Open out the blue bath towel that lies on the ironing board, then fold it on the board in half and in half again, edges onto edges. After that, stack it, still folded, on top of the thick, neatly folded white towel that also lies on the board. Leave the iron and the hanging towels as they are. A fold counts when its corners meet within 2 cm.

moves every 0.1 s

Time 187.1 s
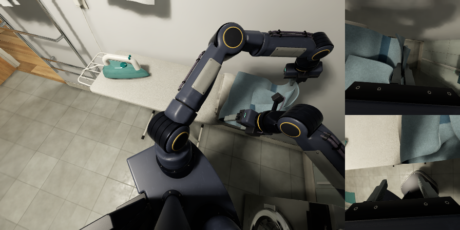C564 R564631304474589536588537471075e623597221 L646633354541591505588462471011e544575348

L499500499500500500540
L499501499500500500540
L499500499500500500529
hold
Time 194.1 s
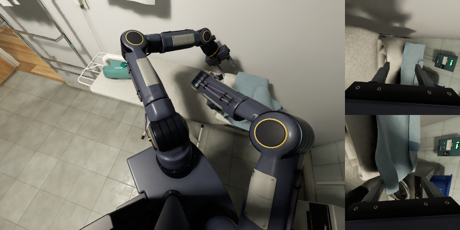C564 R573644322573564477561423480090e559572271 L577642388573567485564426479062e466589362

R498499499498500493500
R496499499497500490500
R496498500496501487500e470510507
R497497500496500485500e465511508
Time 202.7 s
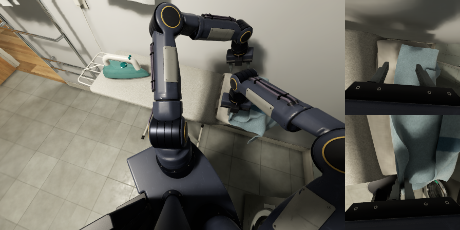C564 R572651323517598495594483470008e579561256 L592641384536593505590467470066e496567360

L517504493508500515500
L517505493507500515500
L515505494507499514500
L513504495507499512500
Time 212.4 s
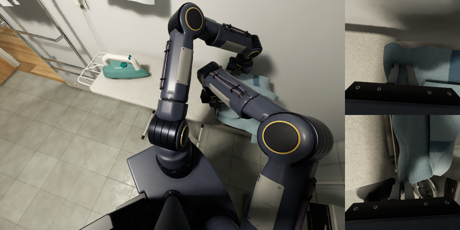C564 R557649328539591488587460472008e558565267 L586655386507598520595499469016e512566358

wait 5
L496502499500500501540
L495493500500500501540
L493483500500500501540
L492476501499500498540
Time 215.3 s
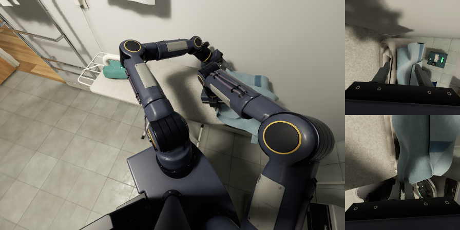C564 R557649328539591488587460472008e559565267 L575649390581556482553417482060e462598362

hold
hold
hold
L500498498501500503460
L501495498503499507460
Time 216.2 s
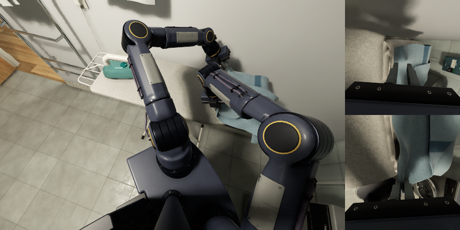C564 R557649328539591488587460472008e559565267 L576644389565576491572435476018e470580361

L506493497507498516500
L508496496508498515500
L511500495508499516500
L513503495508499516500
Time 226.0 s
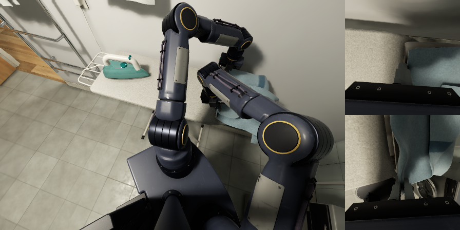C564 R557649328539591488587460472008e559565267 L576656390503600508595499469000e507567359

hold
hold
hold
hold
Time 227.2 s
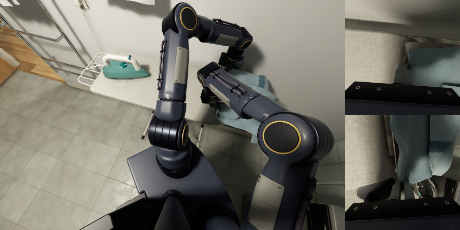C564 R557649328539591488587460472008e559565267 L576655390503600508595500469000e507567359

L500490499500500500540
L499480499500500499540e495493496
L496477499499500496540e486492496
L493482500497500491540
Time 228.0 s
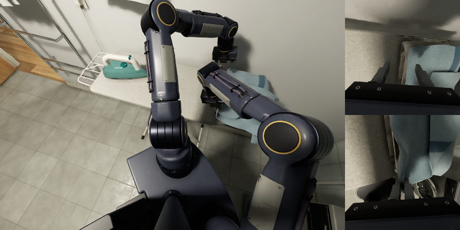C564 R557649328538591488587460472008e559565267 L573646391526596500592475470062e491563357

L491501501495500483500
L492502501494500483500
L494503500494500484500
L494504500495500484500
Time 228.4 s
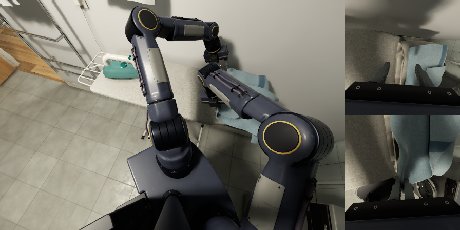C564 R557649328538591488587460472008e559565267 L569646392552585492581448474062e478569358

L496504499495500484500
L498505499494500484500e472537507
L500507499494501483500e473542507
L501508499494501483500e478541505
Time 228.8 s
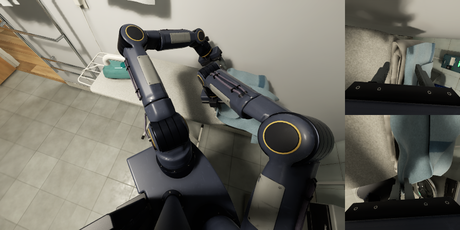C564 R557649328538591488587460472008e559565267 L569648392568572486568430478062e466583360

L502509498494501483500e481544504
L503509497494501484500e483547502
L502509497495500485500
L501508498496500487500
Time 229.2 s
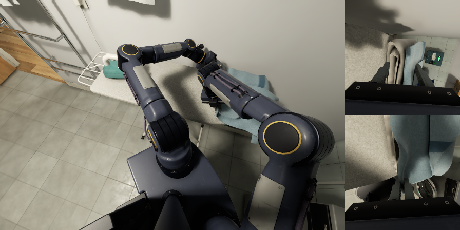C564 R557649328538591488587460472008e559565267 L570652392583552479549414484062e459602361

L501505498496501490500
L501505498497501493500
L501502499499500496500
hold
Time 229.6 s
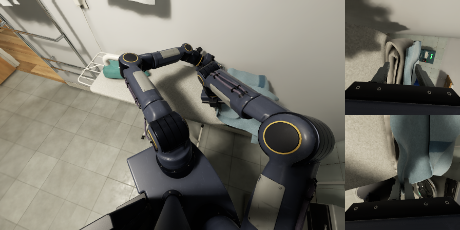C564 R557649328538591488587460472008e559565267 L570654392588541477539409487062e457612361

hold
R495501496499500499500 L498501496
R491501494499500498500 L497501493
R486501491499500496500 L495501490
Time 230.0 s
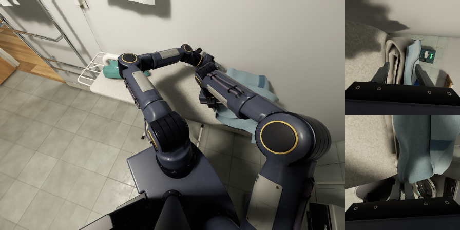C564 R555649327540590487586457472008e558565267 L570654390588541477539409487062e456611360

R483501489499500495500 L494502489
R482501489499500496500 L494502489
R483501490499500497500 L495502489
R487501491499500497500 L496501491
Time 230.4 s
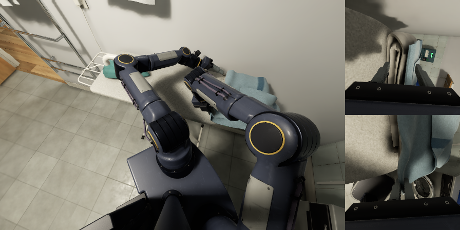C564 R549649323546587485583451472008e552564267 L567655386588541477539409488062e453611358

R489501493499500498500 L497501494
L498500497
hold
R496500498
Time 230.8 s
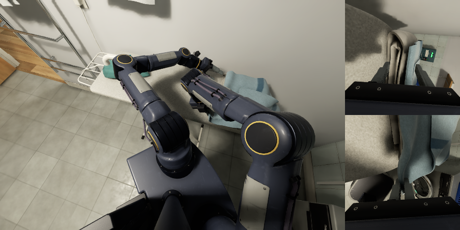C564 R548649322548586485582450473008e549564268 L567655385588541477539409488062e452611357

hold
hold
hold
hold
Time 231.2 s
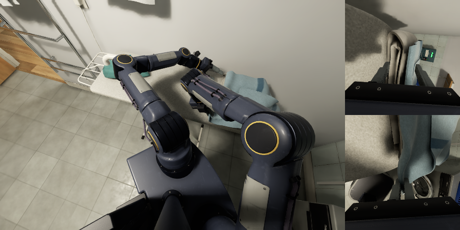C564 R548649322548586485582450473008e549564268 L567655385588541477539409487062e452611357

hold
hold
hold
hold
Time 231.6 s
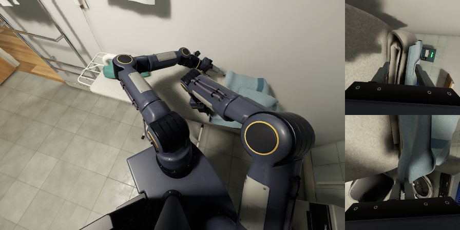C564 R548649322548586485582450473008e549564268 L567655385588541477539409488062e452611357

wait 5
R495499498
R493498497
R492497497
R492496497499499501500
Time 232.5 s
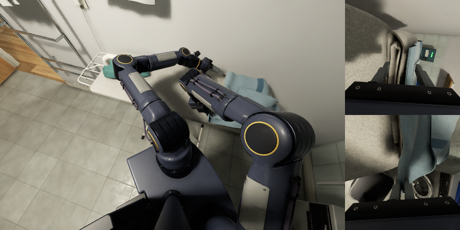C564 R547648322548586485582449473008e549564267 L567655385588541477539409487062e452611358

R491496497
R491496497500500501500
R491496497
R491496497500500501500
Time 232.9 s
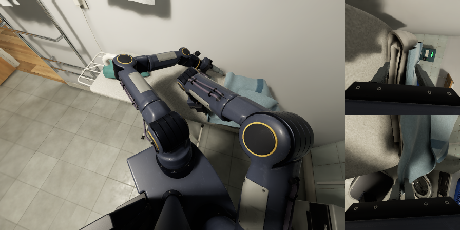C564 R545647321549586484581449473008e548563267 L567655385588541477539409488062e452611357

R491496497
R491495497500499501500
R490495496
R490496496
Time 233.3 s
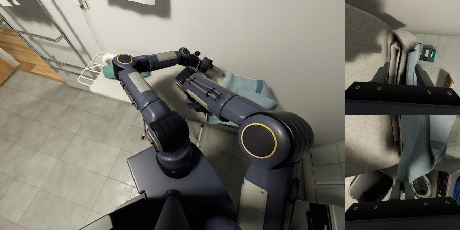C564 R543645321550585484581448473008e546562266 L567655385588541477539409487062e451611357

R490496496
R500501499500500500500
hold
hold
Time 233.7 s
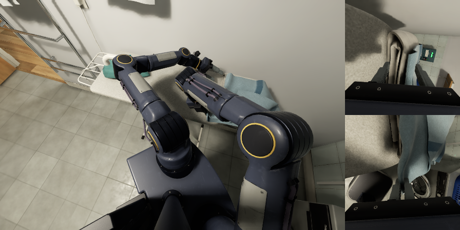C564 R544645321551585484580447473008e546562266 L567655385588541477539409488062e451611357

hold
hold
hold
R495500498
hold
hold
R496500498
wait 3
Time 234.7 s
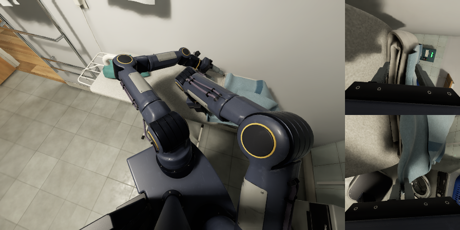C564 R544645321551585484580447473008e546562266 L567655385588541477539409487062e452611357

R500496499 L498498493500500499494
R504492499 L496496487499501498500
R509487499 L494493480499501498500
R512483499499499502500 L493491475499502497500
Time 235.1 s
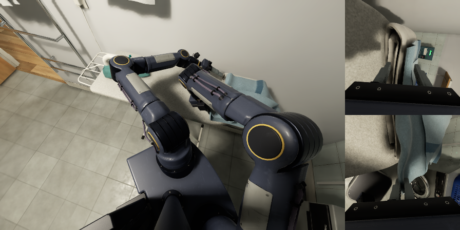C564 R548641321550585484581447473007e548560265 L565653379589538475537408488056e449610355

R512478499 L492490473498502497500
R509477499 L493491474498502496500
R506477498 L493492475498502496500
R505480498500500500500 L494493478499502497500
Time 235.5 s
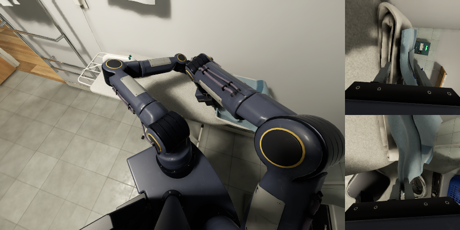C564 R552632321549586484582448474007e551556262 L562649369590533472531406490056e443611351

R504484498 L495494483499501498500
R502489498 L496496487
R501493498
L499499497500501499500
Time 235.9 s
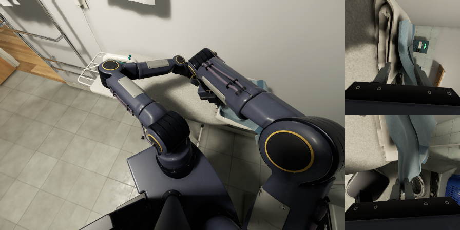C564 R553628321549585484581448474007e552555260 L561647365590532471530405490056e440610348

R499499499
hold
hold
hold
L499497492499500498539
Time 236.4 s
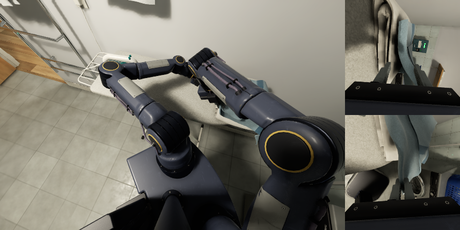C564 R554628321550585484581448474007e552555260 L561647365590531471529405490056e440611348

L498493485499500496500
L496487478498500494500
L497484474498500492500
L505487474498500493500
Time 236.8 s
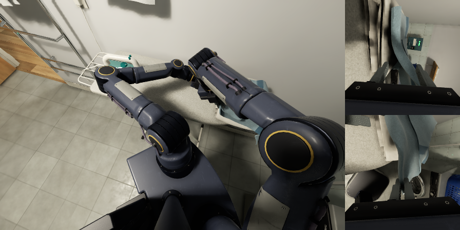C564 R554628321550585484581448474007e552555260 L560642357593522470521403493073e436614344

L516491478498500495500e504511503
L525496483e513508513
L529499487e518506518
L529500489e521501520
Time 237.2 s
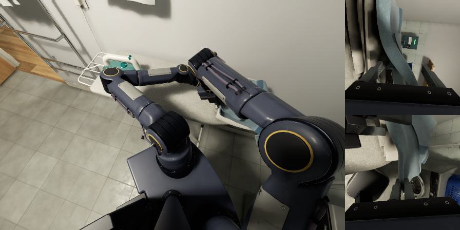C564 R554628321550585484581448474007e552555260 L570640350594518470517402495095e440618348

L525500490e519501517
L518500492e516498513
L513500494e511499509
L507500497e506498505
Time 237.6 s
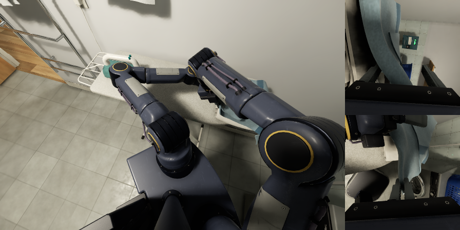C564 R553627321550585484581448474007e552555260 L579640347594518469517402495095e447618354

hold
L499501499
hold
hold
hold
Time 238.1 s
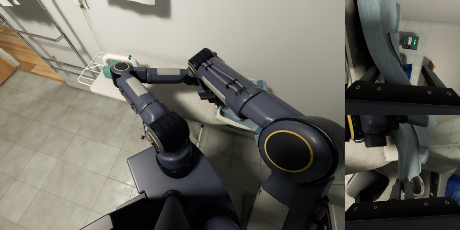C564 R553628321550585484581448474007e552555260 L579640347594518470517402495095e448618354

R499501498500500500500 L501496501
R500502498500500499500 L503491505
R500504498500500498500 L504486510
R501505498499500498500 L506484515
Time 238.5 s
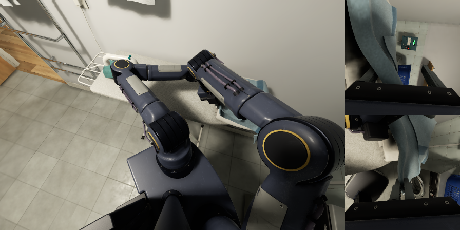C564 R554629321551585484581447474007e551555261 L580637349594518469517402495095e449615356

R501506498499500498500 L507487520
R501506498500500498500 L507493521
R501506498500500498500 L507497521
R501506498499500498500 L506499519
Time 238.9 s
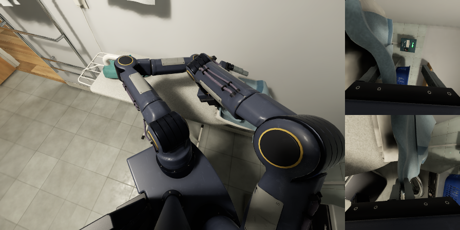C564 R555632321553583483579444475007e551556262 L584633360593518469517402495095e453613358

R501505498499500498500 L505500515
L503500510
R500501498500500499500 L501499504
hold
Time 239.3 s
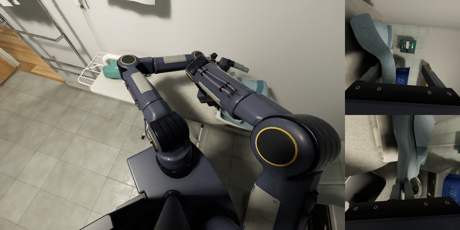C564 R555633320555582482578442475007e550557262 L585632364594518469517402495095e456613360

L500500499
R499500498
hold
hold
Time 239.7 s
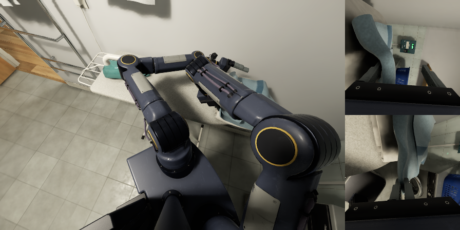C564 R555633320555582482578442475007e550557262 L585632364594518470517402495095e456613360

hold
hold
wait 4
R500502498500500499500 L501502501500500500465
R500504498500500498500 L502505504
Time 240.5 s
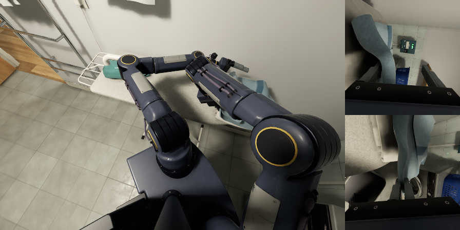C564 R555633320555581482578442475007e550557263 L586633364594518470517402495095e456613360

R500506498499500497500 L504507508
R501507498499500497500 L506508510
R502508498499500496500 L507509511
R502508498499500496500 L507510511
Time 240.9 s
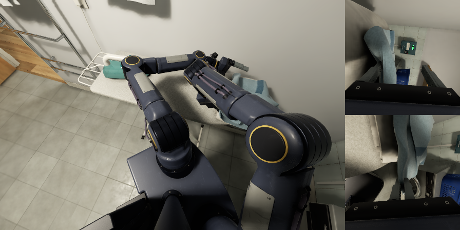C564 R556636320559579481575438476007e548559264 L588636369594518469517402495095e460616362

R501507498499500496500 L506509510
R501507498499500497500 L505508509
R500505498499500498500 L504505506
R500503498500500498500 L503504504
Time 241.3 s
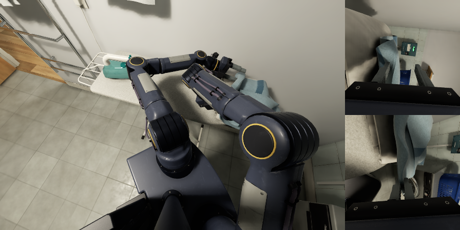C564 R557638320562576480572435477007e547561266 L590639373594518469517402495060e463619363

R500502498
hold
hold
hold
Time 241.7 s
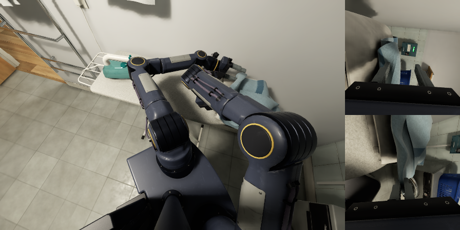C564 R557639320563575480572434477007e546561266 L591640374594518469517402495060e464619363

hold
L500502499502500503506
L501504499503500506500
L502505499503500510500
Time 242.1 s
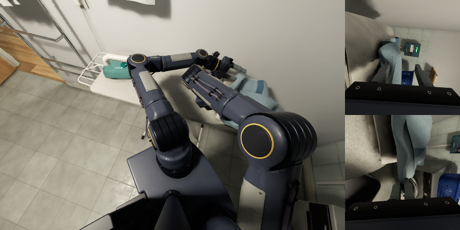C564 R557639320563575480572434477007e546561266 L591641374592524470523403493061e465616364

L502507499504500513500
L502507499505500514500
L503507498505500514500
L504506498505500514500e517464501
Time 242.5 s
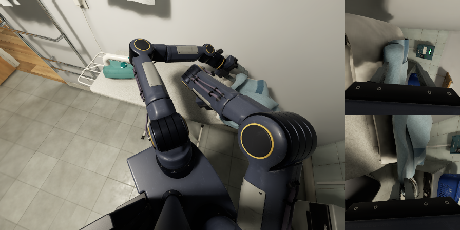C564 R557639320563575480572434477007e546561266 L593644374585545472542410486066e470600366

L504505498504500514500
L503504499504500513500
L503504499504500512500
L502503498503500509500
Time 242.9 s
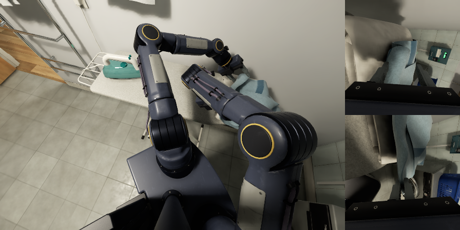C564 R557639320563575480572434477007e546561266 L594645374575561475558421481066e479585365

L501502498502500506500
L500501499502500504500
hold
hold
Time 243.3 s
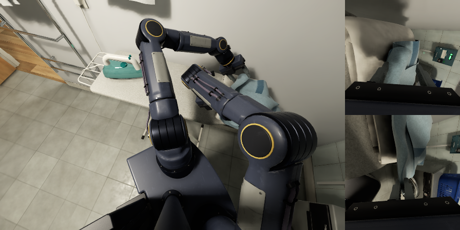C564 R557639320563575480572434477007e546561266 L594646374572565476562424480066e482581365

hold
hold
R498495499500500501500 L495496498499499496504
R496490500501500502500e505497498 L490492498498500493500
R494484501501500504500 L483488498496500489500
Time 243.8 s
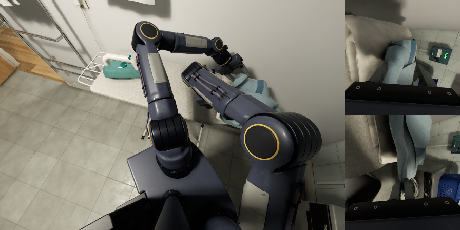C564 R556636320561577480573436477007e547560265 L592643373577559475556419482070e478583364

R495480502502501506500 L479486497496500487500
R497477502502501506500 L474489497497500489500
R501477502502500504500 L471494495498500492500
R505478503501500504500 L470498494498500493500
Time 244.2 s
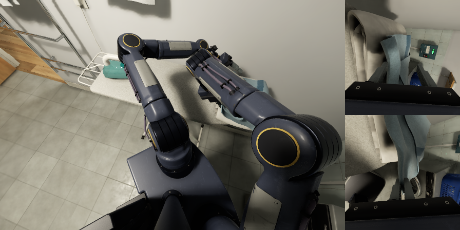C564 R555627322555581482577442475007e550557262 L582639373584547473545412485070e462591361

R507478504501500504500 L469500493498501493500
R507478504501500503500 L470502490498501494500
R507479504501500503500 L473504487498500495500e472517484
R507480504502500503500 L475506486498500496500e475516484
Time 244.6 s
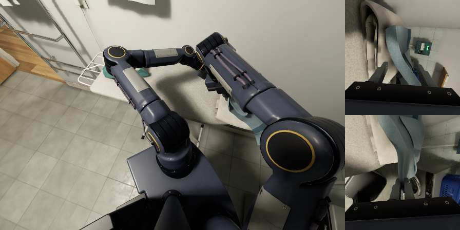C564 R560617324551585483580447474007e552555260 L568640368588538472536407489070e449598354

R506482503502500503500 L479506487499500497500e479513485
R504486502 L483504489500500498500
R502490501500500502500 L488503492500500498500
R500495500 L493502496
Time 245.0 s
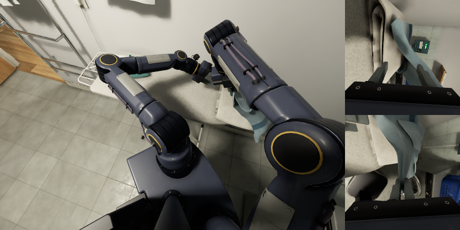C564 R562611326548586483582449473007e554554260 L562642365589535472533406489070e441603349

L498501498
R498500498501499500500
hold
hold
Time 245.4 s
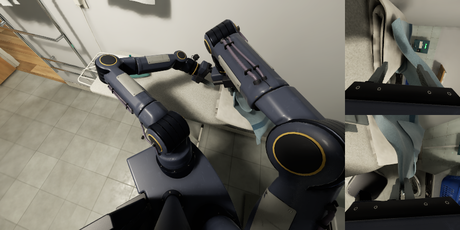C564 R562611325548586484582449473007e554554259 L561642365589535472533406489070e440603348

hold
hold
L499501499
R498500499
